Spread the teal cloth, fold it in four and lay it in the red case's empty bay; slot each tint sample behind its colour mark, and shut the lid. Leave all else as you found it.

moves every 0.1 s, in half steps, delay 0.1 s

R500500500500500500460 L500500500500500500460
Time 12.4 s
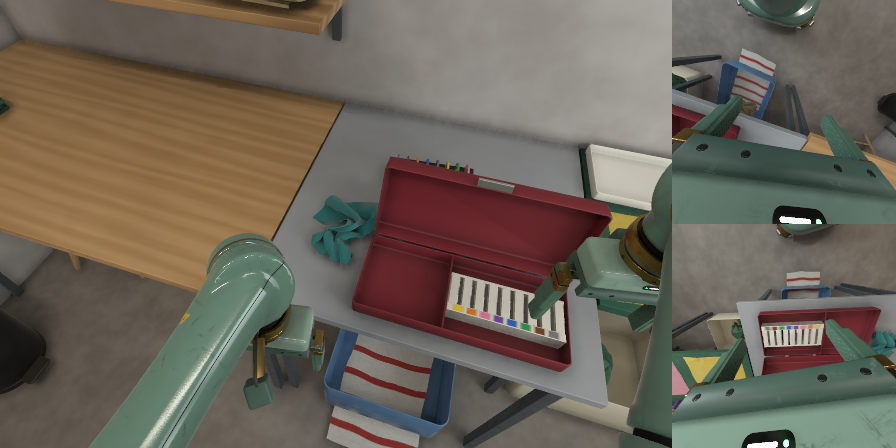C552 R583614303500600499401500511110e557576239 L485638299500600500401500511110e454584233

R518502504501492490460 L500500500500500500460
R546506513504480476460 L498498499500502500460
R584506526503464454466 L498498499500502500460
R619498540502446433500e542504495 L496498501500502500467
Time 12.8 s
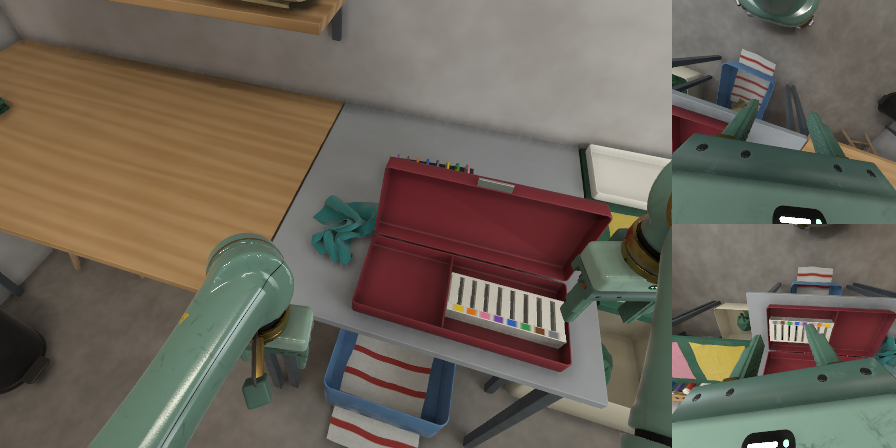C552 R590615305513599501401513501044e557576239 L485638299500600500401500512054e454584233

R633478551497438421500e551504492 L495498503500504500500
R627458556495440416500e551504492 L493498502500506500500
R612432561492442411500e549500491 L491498501500508500500
R593412563489446408500e551498492 L489496501500508500500
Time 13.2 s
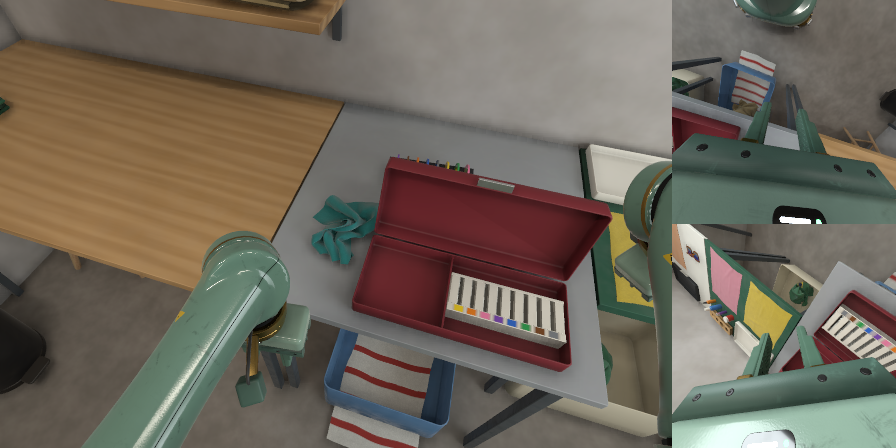C552 R618609317563576515433563460036e568576238 L483638300500600500401500516036e453585233

R569394564485450406500 L489496502500510500500
R547384560483456406500 L487498502500510500500
R520372560483462401500 L486496504500510500500
R493366557483466399500 L486496504500512500500
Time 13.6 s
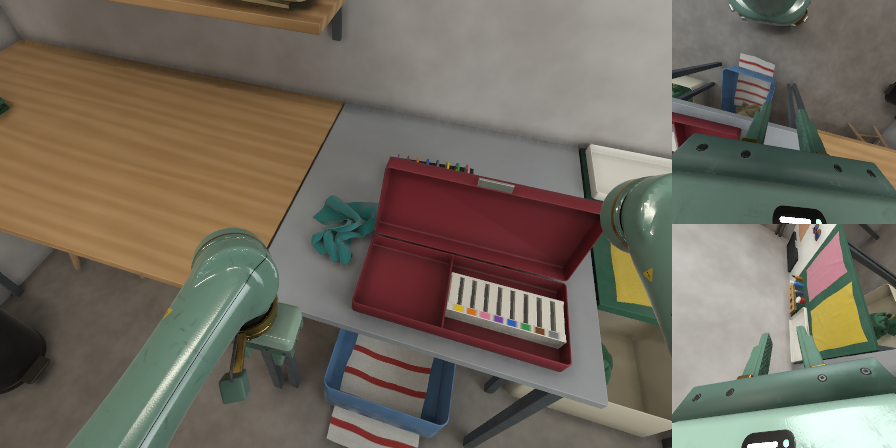C552 R631586330590524537505579438036e578575238 L481637300500600500403500523036e451585234

R466362550484472397500 L484496503500512500500
R439364543487476396500e543480504 L484496503500514500500
R413376534488482397500e540480505 L484496503500514500500
R390384526492486394500e535480508 L484496503500514500500
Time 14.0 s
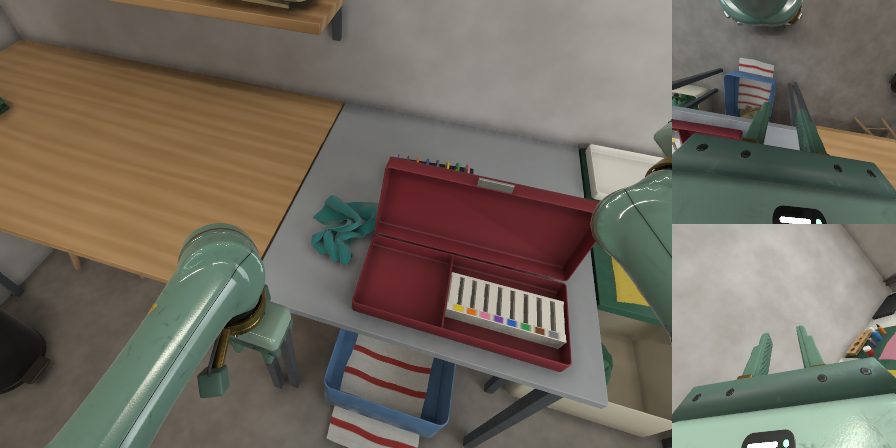C552 R622557341575464556566542438036e586572239 L478636301500600500405500533036e448585234

R370402515498488394500e528480510 L482496504500514500500
R355418504502492395500e527478509 L482494504500514500500
R344440494507494397500 L482496504500514500500
R339462484511494398500 L482496504500516500500
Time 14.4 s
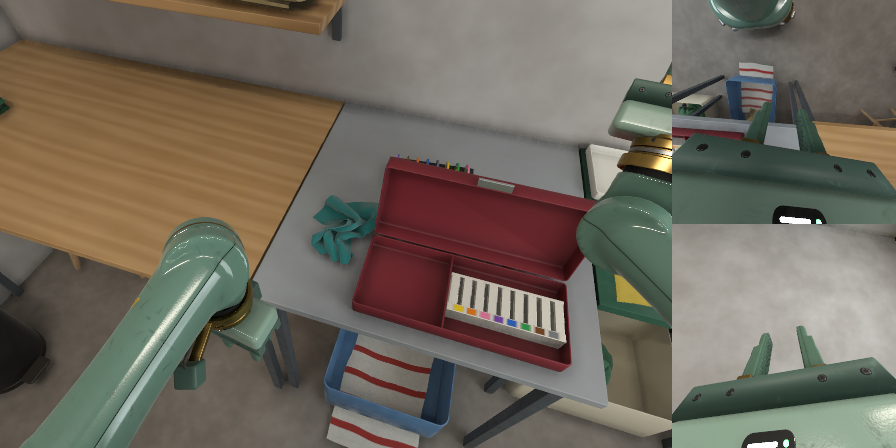C552 R593538344525424561579480442036e592567241 L474635302500600500410500543036e445585235

R338486473517496398500 L482494502500516500500
R339508465521496400500 L482494502500514500500
R342530455527496401500 L482496504500514500500
R351550448530494405500 L482496504500514500500
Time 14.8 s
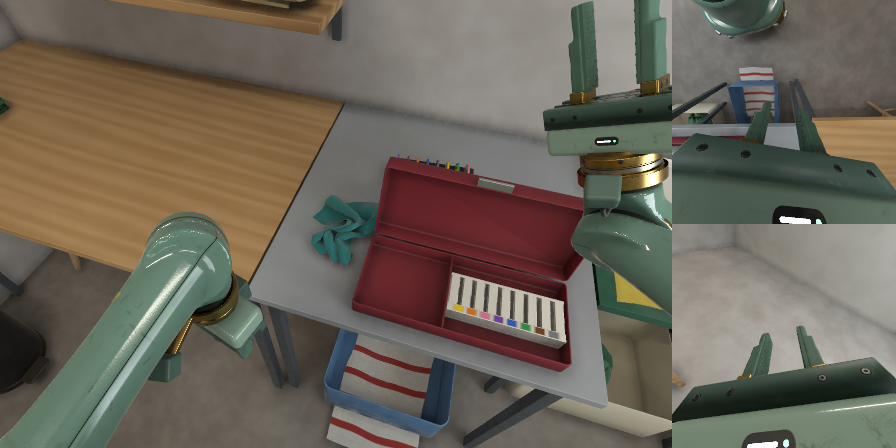C552 R558536338464422550549438439036e597563243 L470634303500600500415500553036e441584236

R362572441535492404500 L482496504500516500500
R377588433538490405500 L482496504500516500500
R395604429544486407500 L484496503500514500500
R416620425547482406500 L484494503500512500500
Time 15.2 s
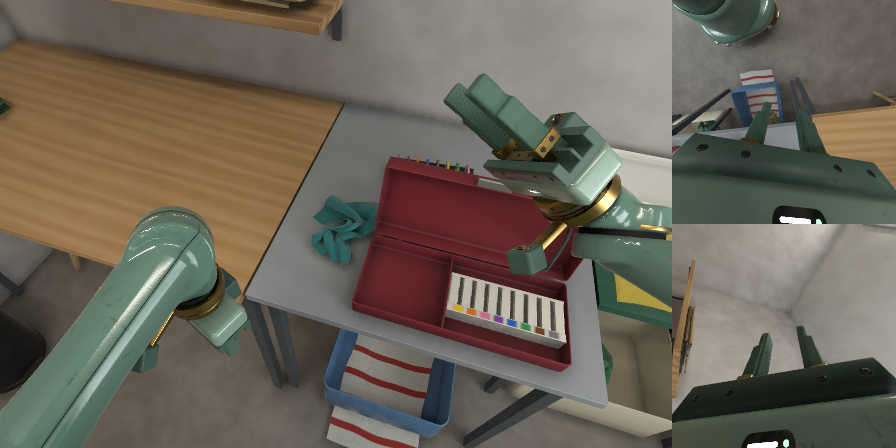C552 R530553325416454530507437423036e601558244 L466634304500600501422500563036e438584237

R439630424550478407500 L484496503500512500500
R464632425552474410500 L484496503500512500500
R492630430552468410500 L486496504500512500500
R516628434553462412500 L486496504500512500500
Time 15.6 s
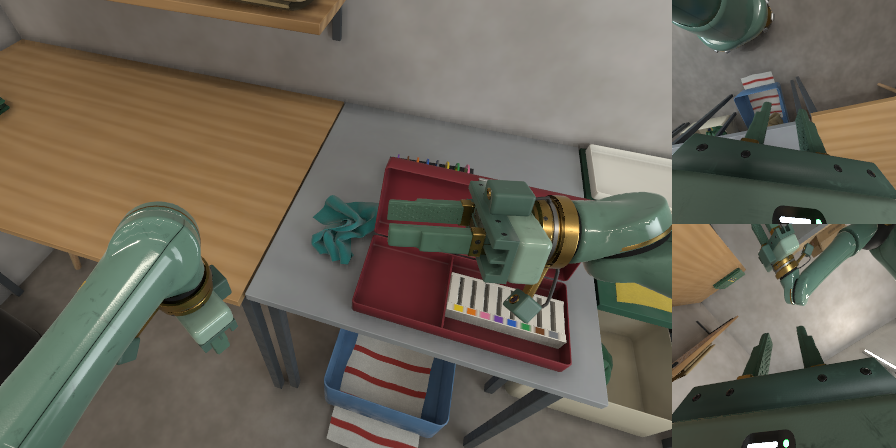C552 R519581309401512507490473404036e607550247 L462633305500600500428500570036e435584237

R541618440552456414500 L486496504500510500500
R564606448550452415500 L489496502500508500500
R584586459547448419500 L491498501500508500500
R600568466541444421500e496406537 L491498501500508500500
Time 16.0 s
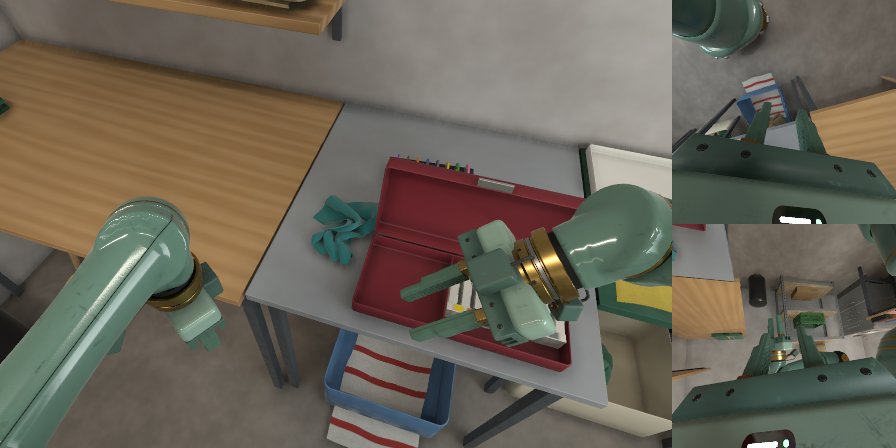C552 R529605297427568493519511402036e611537251 L460632306500600500434500575036e432583238

R612544475538440420500e488406536 L491498501500506500500
R621522484533436420500e481412532 L493498502500504500500
R610504493526442431500e482432523 L496498501500504500500
R585490497516456446500e490462511
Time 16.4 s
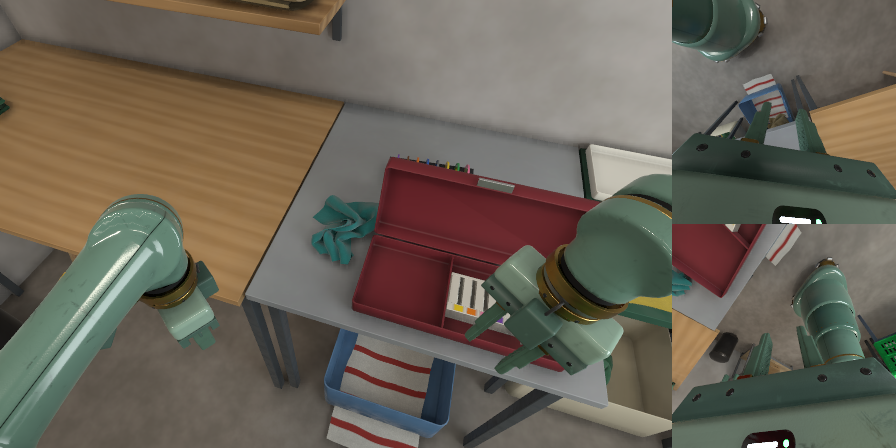C552 R553614292479598495567511426036e610518258 L458632306500600500437500578036e431582239

R553488499508472465500e497486503
R523492499e494494504
R504498499500498494500e494498504
Re494500504 L498500499
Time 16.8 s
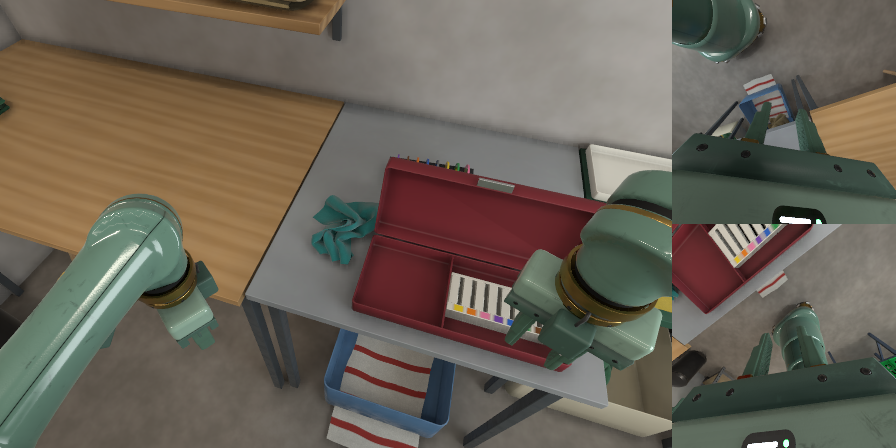C552 R563612292500600499579500439036e609513259 L458632306500600500438500578036e430582239

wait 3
R501500498
hold
R499498497
R499498497
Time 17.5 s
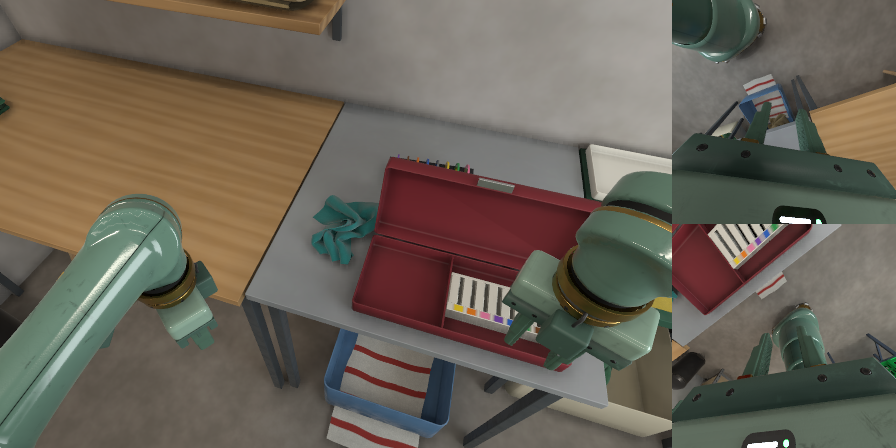C552 R563612292501600499579499439036e608513259 L458632306500600500438500578036e430582239

hold
R501500498
Le489498502
Le463488515
L500498500e442476527
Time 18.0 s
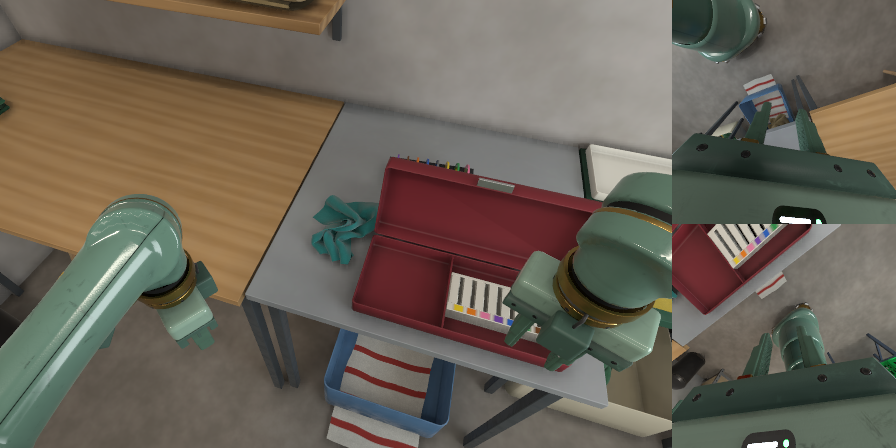C552 R563612292501600499579499439036e609513259 L458632306500600500438500578036e429582239

Le436466533
Le439460536
L499500497e443456538
Le449454540
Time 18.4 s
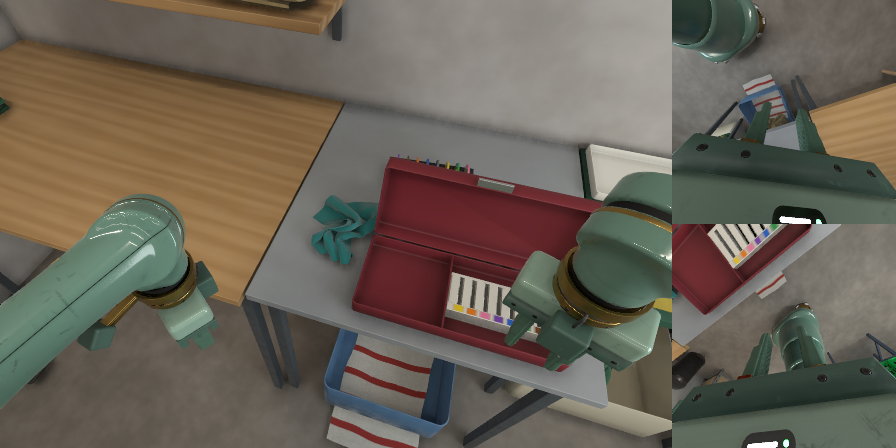C552 R563612292501600499579499439036e609512259 L458632307499600501438499578036e417576246

Le457452540
Le465448541
Le471448541
L499498497e476448538
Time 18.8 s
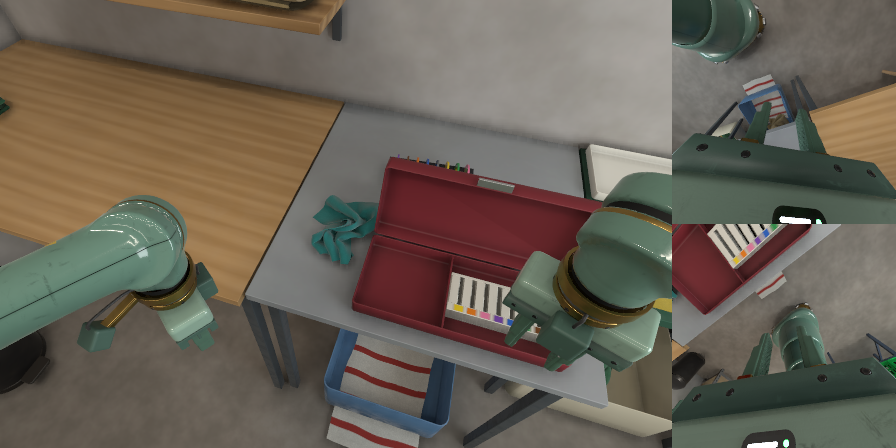C552 R563612292501600499579499439036e609513259 L458632306499600501438499578036e408565255

Le481448538
Le489448539
Le494448538
Le498448537
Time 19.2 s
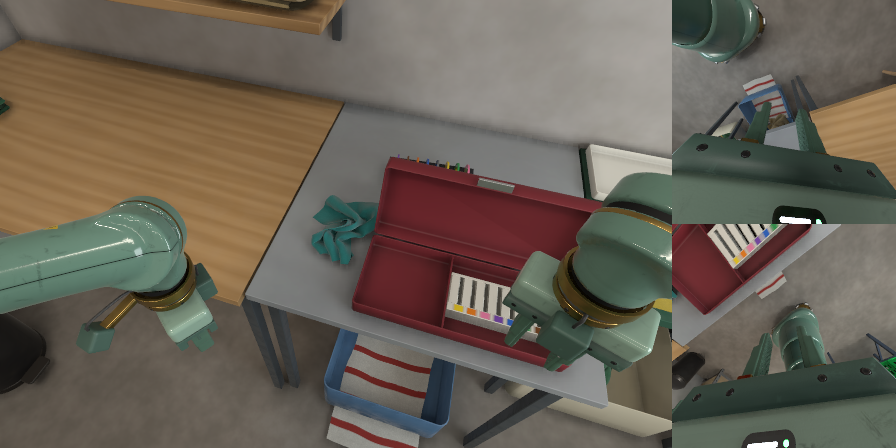C552 R563612292501600499579499439036e609513259 L458632306500600501438499578036e404554263

Le503450535
hold
Le501486509
L499500497
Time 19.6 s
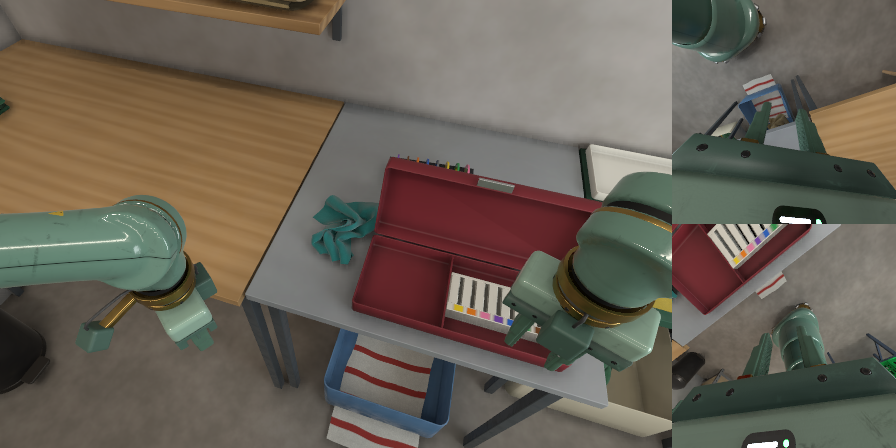C552 R563612292501600499579499439036e609513259 L458632306500600501438499578036e404545270

hold
hold
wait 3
R500498500e503502499 Le497504501
Re505504497
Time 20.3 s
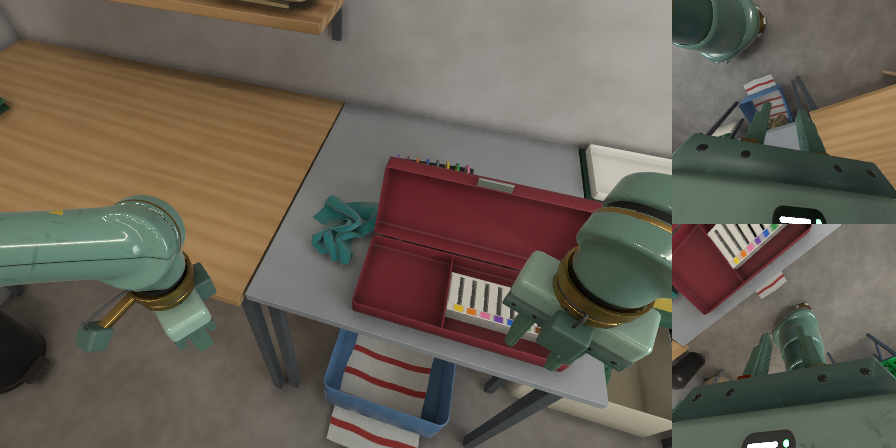C552 R563612292501600499579499439036e609513259 L458632306500600501438499578036e404544270

Re505506497 L500498500e493508502
Re505506497 Le493508502
R501498498e505506497 Le493510502
Re505506497 Le492510504
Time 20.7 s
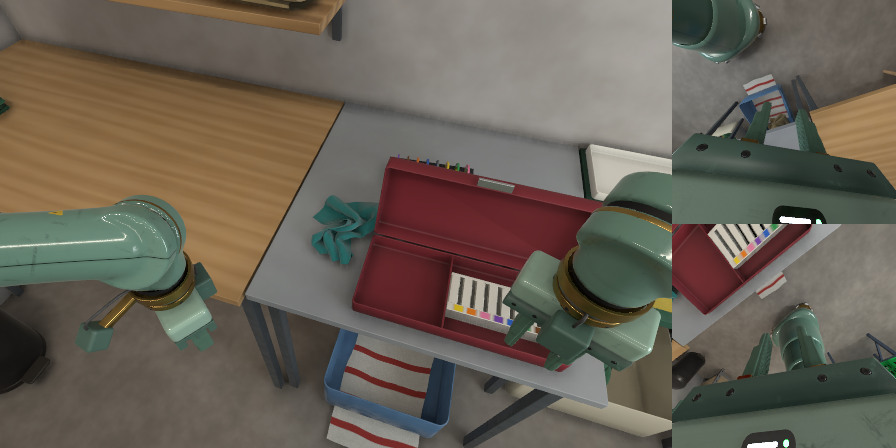C552 R563612292501600499579499439036e610514258 L458632306500600501438499578036e403546270

Re507510498 Le492512504
Re508510496 L500498500e491514503
Re508510496 Le491516503
Re508512496 Le490516505
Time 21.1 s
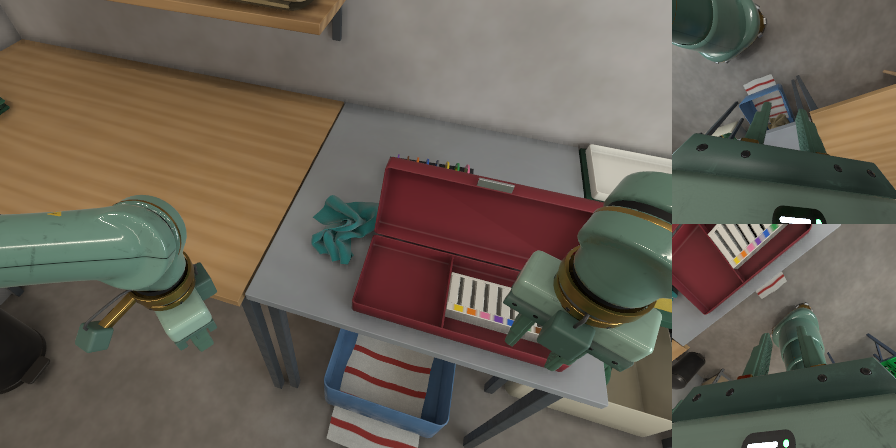C552 R563612292501600499579499439036e611516258 L458632306500600501438499578036e401548271

Re508514494 Le490518505
Re508514494 Le490518505
Re508514494 Le490518505
Re508516494 L500498500e492518506
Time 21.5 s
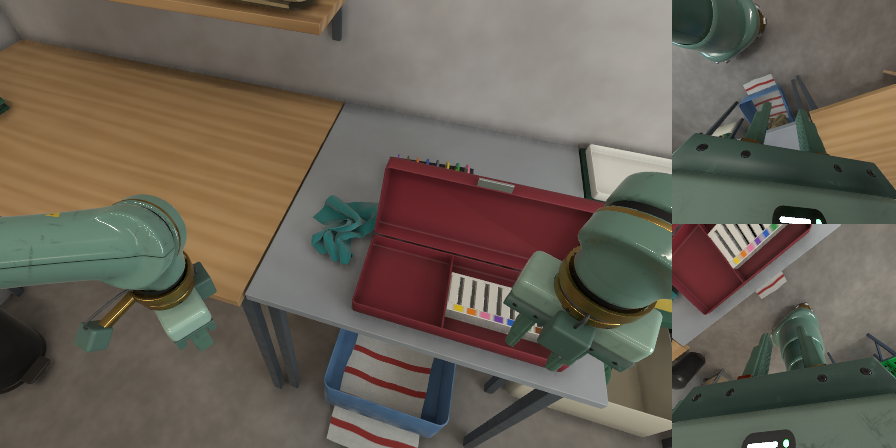C552 R563612292501600499579499439036e613519257 L458632306500600501438499578036e398552272

R499498497e508516494 Le492518506
Re506514494 Le492518506
Re506516496 Le492520506
Re506518494 Le492520506
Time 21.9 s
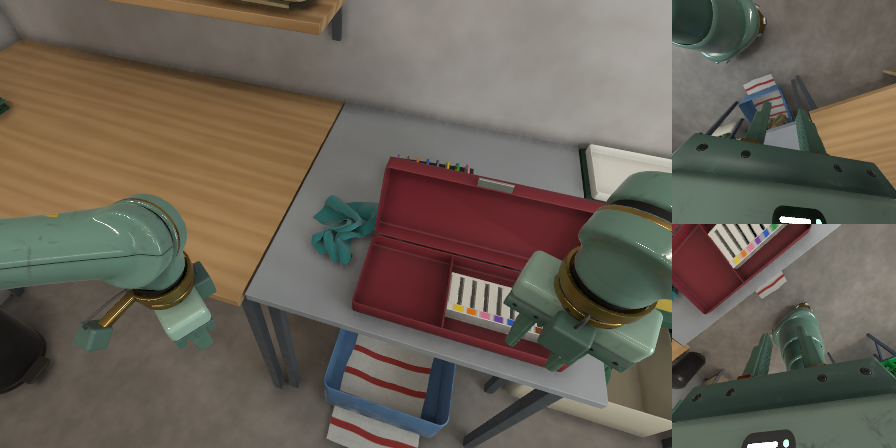C552 R562612292501600499579499439036e615522256 L458631306500600501438499578036e396556273

Re508518494 Le493520508
Re508520494 Le493520508
Re506520494 L500500500498500499500e493522508
R501500498e506520494 Le493522508
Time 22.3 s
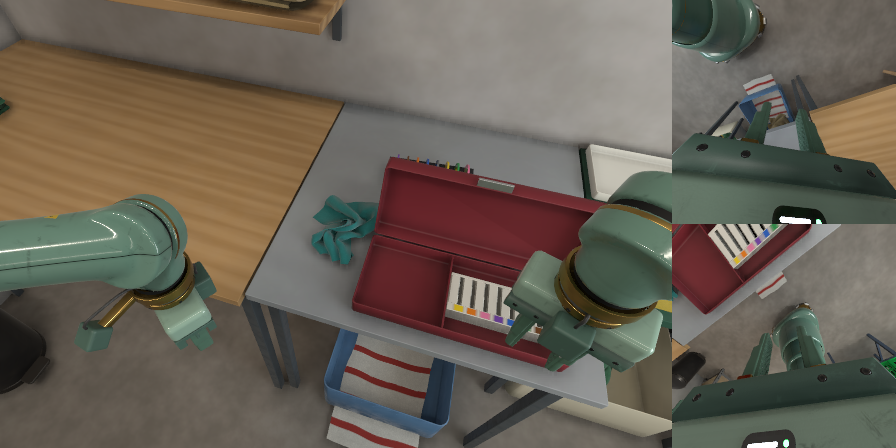C552 R562612292501600499579499439036e616527254 L458632306500600501438499578036e394561274

Re508522494 L500498500e493522508
Re506522496 Le495522509
Re506522496 Le495522509
Re506524496 Le495522509
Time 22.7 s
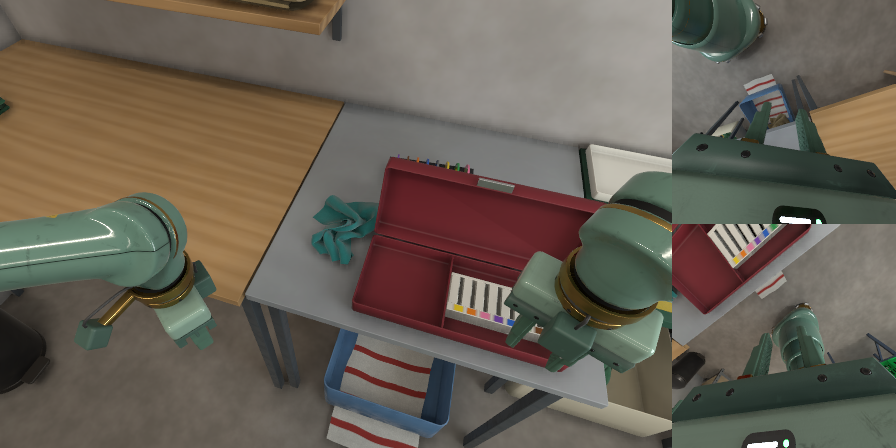C552 R563612292501600499579499439036e618531253 L458631306500600501438500578036e392565276

Re506524496 Le495522509
Re506526496 Le497522509
R501500498e505526497 L500500500e497522509
Re505524497 Le497522509
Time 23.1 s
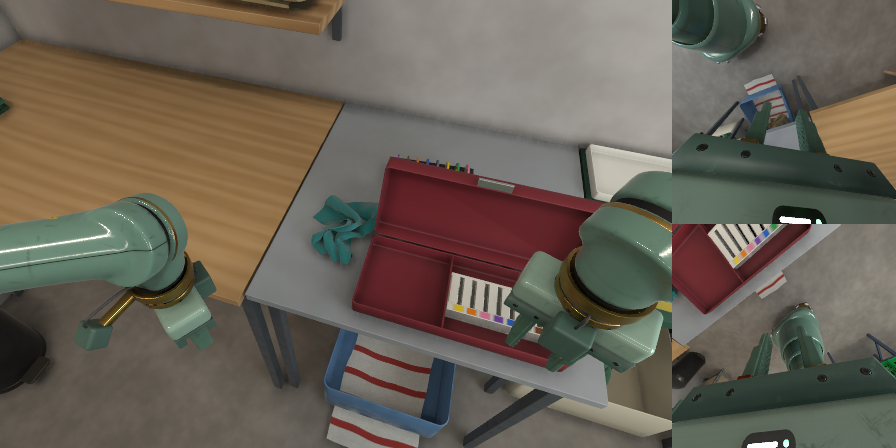C552 R563611292500600499579499439036e619537252 L458631306500600501438500578036e391570278

Re503524497 Le497520509
Re503524499 Le499520510
Re503522499 Le499518508
R500502500e502518501 Le499514508
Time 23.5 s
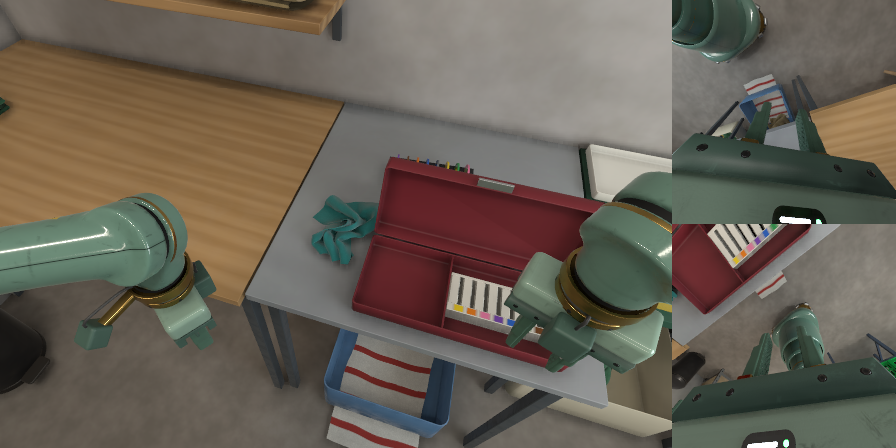C552 R563612292501600499579499439036e620542251 L458632306500600501438500578036e390575279

Re502516501 L501502498e500512506
Re502514501 L500502500e500512506
Re502514501 Le500510506
Re502512501 Le500508506
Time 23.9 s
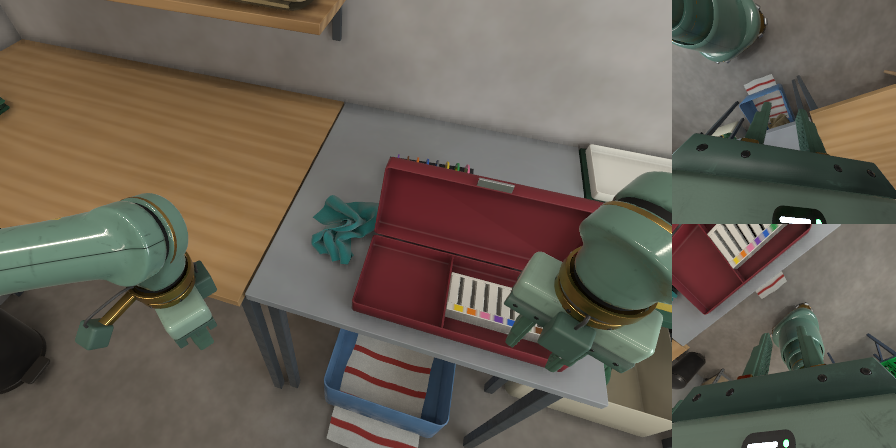C552 R563612292500600499579499439036e621546251 L458632306500600501438500578036e389578281

hold
R499500497e500508500 Le501506504
L501502498
R500502500
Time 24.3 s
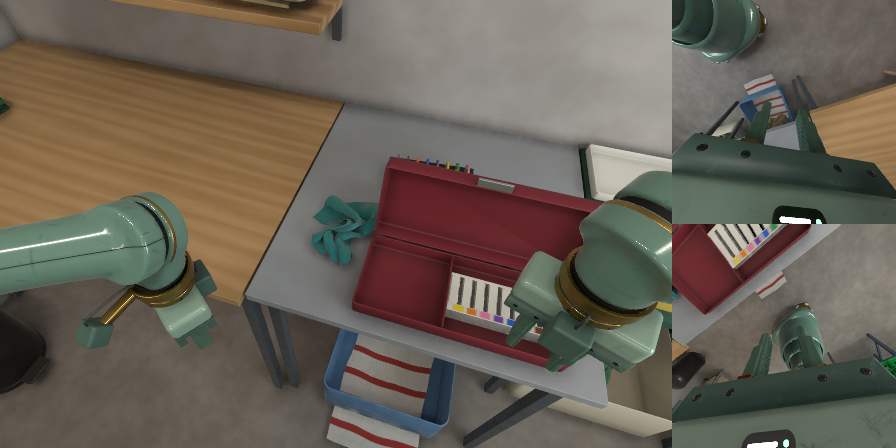C552 R562612292500600499579499439036e621548251 L458631306500600501438500578036e389579282

hold
hold
hold
hold
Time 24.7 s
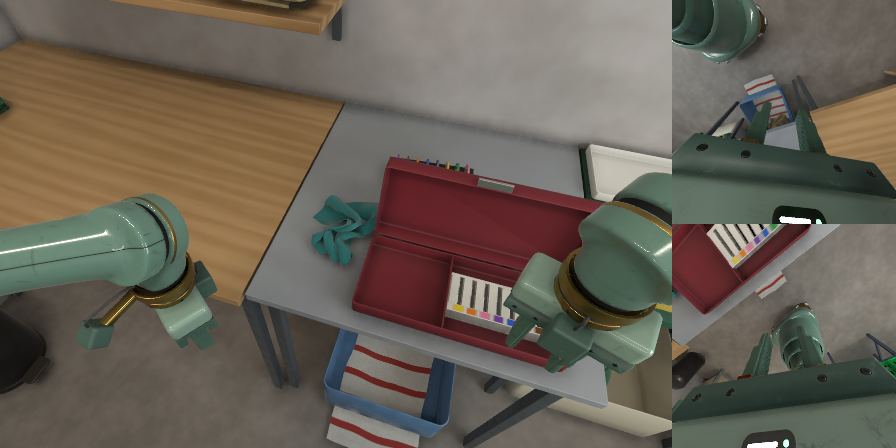C552 R562612292501600499579499439036e621548251 L458632306500600501438500578036e389579282

hold
B502502500
B504505499
B507508498
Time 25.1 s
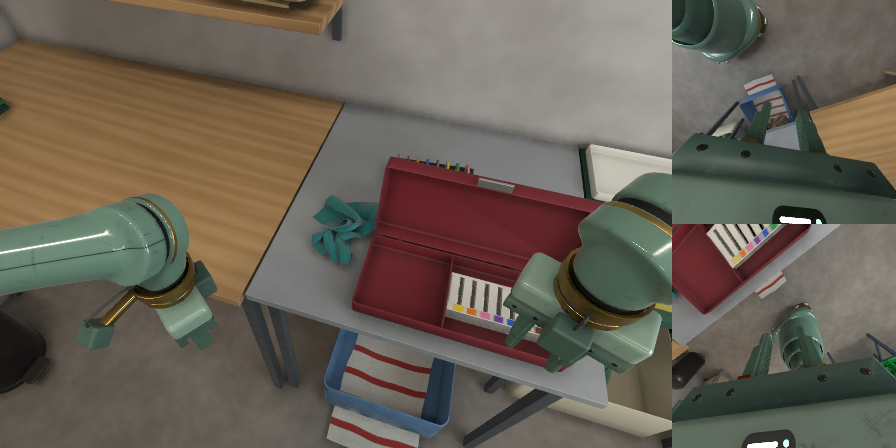C552 R562612292500600499579499439036e621548251 L458632306500600501438500578036e389580282

B510511498
B512514498
B514516497
B517519497
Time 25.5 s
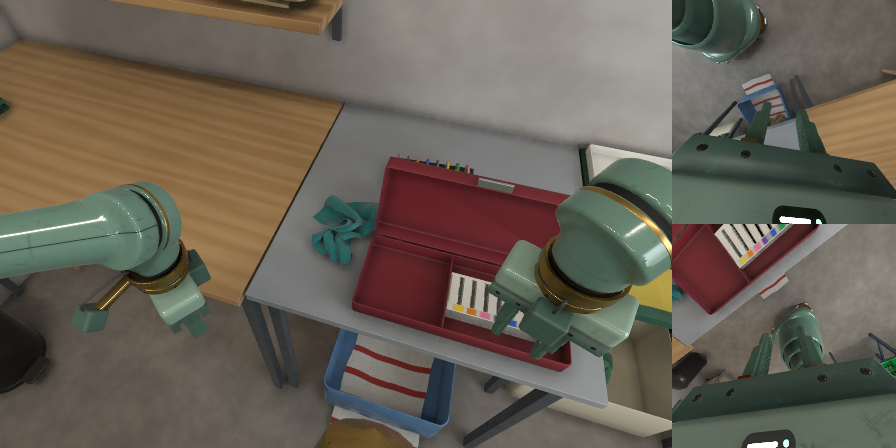C552 R559612297500600499579499438036e617548255 L454632311500600500438500579036e385580287

B519522497
B521524496
B522526495
B523527495
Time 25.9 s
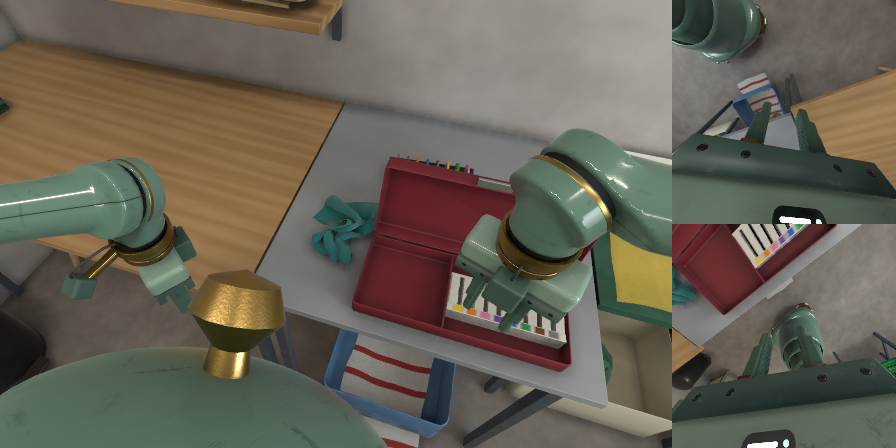C552 R551612305500600499578499438036e609548263 L447632321500600500439500579036e378580298

B525528495
B526530495
B527530495
B527530495
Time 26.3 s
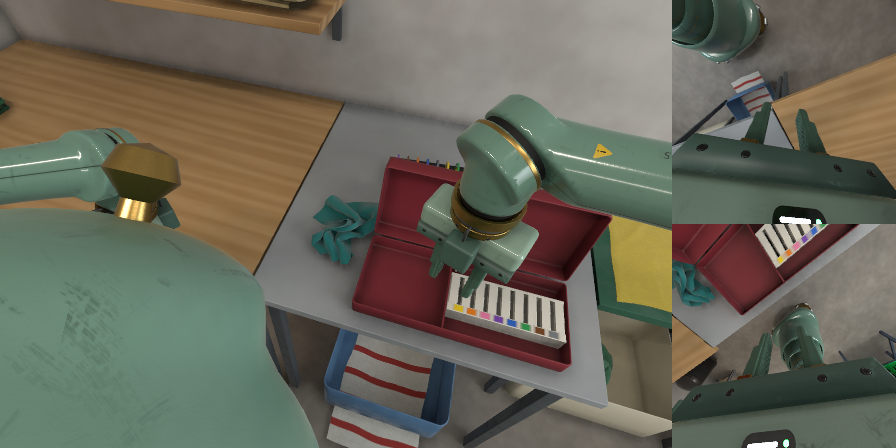C552 R542612317500600499577499436036e599548274 L438632334500600500440500580036e368580312

B526530495
B526530495
B526530495
B525529495
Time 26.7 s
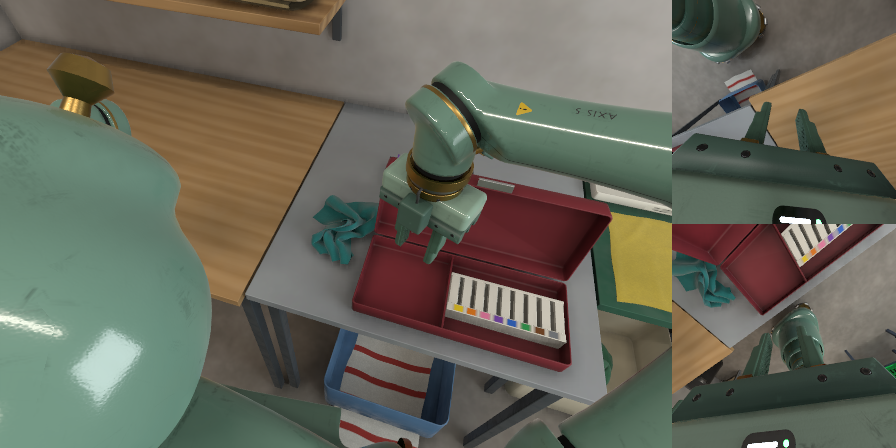C552 R532612329500600499576499435036e588548285 L428632348500600500442500581036e358580327

B523526496
B522525496
B520523496
B518521496
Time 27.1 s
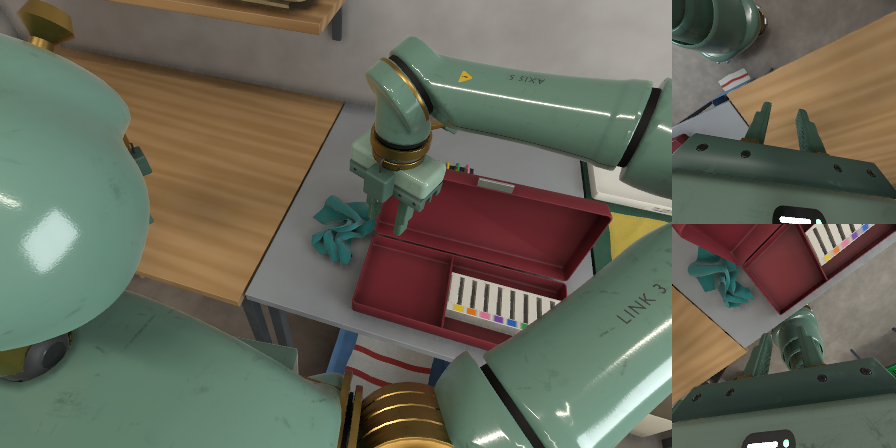C552 R523612341500600499575499434036e579548296 L420632361500600500443500582036e350580341

B516519497
B513516498
L501498498 B511513498
B509509498
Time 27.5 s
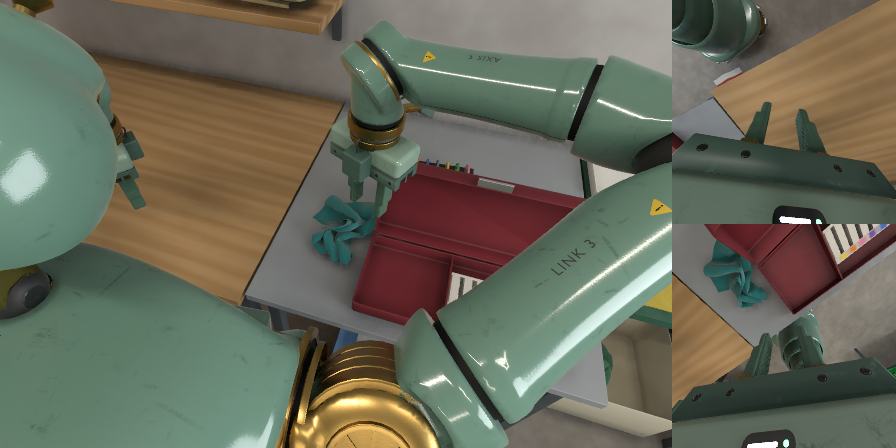C552 R517612349501600499575499433036e572548303 L414632370500600500443500582036e344580350

B506506499
B503504499
hold
hold
